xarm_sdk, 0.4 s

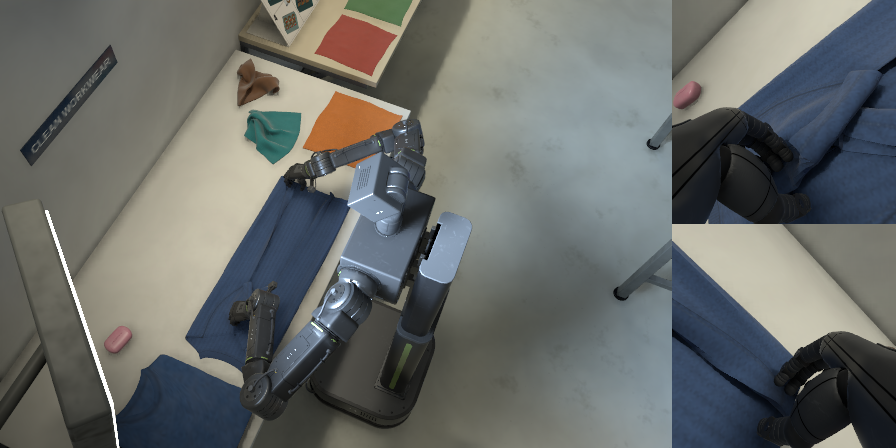R 449 -267 826, 1 0 -100, 100 0 1, 31, tips 12 17 105, 18 61 105, 4 61 105, -11 59 102, -23 60 92. L 382 233 834, -13 -2 -99, -98 -15 13, 31, tips 13 -17 104, 18 -62 105, 3 -61 105, -11 -60 102, -24 -61 92. Base. Camera -87 769 2641, 17 -46 -87, -92 -39 3
right.set_servo_cartesian([448.8, -266.6, 825.9, 179.7, 0.0, 90.2])
right.set_gripper_position(325)
right.move_thumb(12.4, 17.3, 104.7)
right.move_index(17.8, 60.9, 105.4)
right.move_middle(3.7, 60.5, 104.7)
right.move_ring(-10.6, 58.6, 102.0)
right.move_little(-23.2, 60.3, 92.1)
left.set_servo_cartesian([382.4, 232.8, 833.8, 172.6, 0.0, -81.5])
left.set_gripper_position(332)
left.move_thumb(12.6, -17.1, 104.1)
left.move_index(17.6, -61.5, 105.0)
left.move_middle(3.3, -60.8, 104.8)
left.move_ring(-11.1, -60.5, 102.4)
left.move_little(-24.1, -61.3, 92.0)
base.move(0.0, 0.0, 0.0)

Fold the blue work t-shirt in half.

right.set_servo_cartesian([429.9, -268.4, 843.6, 179.7, 0.1, 88.0])
right.move_thumb(12.5, 17.6, 104.5)
right.move_index(17.9, 61.4, 105.5)
right.move_middle(3.7, 60.8, 104.7)
right.move_ring(-11.0, 60.6, 102.3)
right.move_little(-23.1, 62.9, 92.0)
left.set_servo_cartesian([374.8, 231.9, 851.4, 170.2, -0.2, -84.9])
left.set_gripper_position(317)
left.move_thumb(12.8, -17.7, 104.3)
left.move_index(17.9, -61.1, 105.4)
left.move_middle(3.3, -61.5, 104.7)
left.move_ring(-10.7, -61.2, 102.0)
left.move_little(-23.7, -62.9, 91.6)
base.move(0.1, 0.0, 0.0)
